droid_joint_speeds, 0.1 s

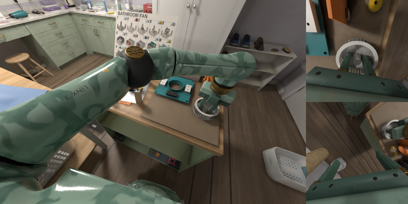R joints 150 68 -107 108 -120 141 -163, 418 -359 1114, 0 0 -100, 50 87 0, 110. L joints 106 -19 -100 52 131 -100 81, 506 -147 886, 0 0 -100, -35 -94 0, 33. Torso joints 236. Base. Head 14 51. Camera 185 18 1264, 61 16 -78, 25 -97 0

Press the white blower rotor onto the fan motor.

[0.00, 0.00, 0.00, 0.00, 0.00, 0.00, 0.00, 0.00, 0.00, 0.00, 0.00, -0.01, 0.00, 0.00, 0.00, 1.00, 0.000, 0.000, 0.000, 0.00, 0.00, 0.00]
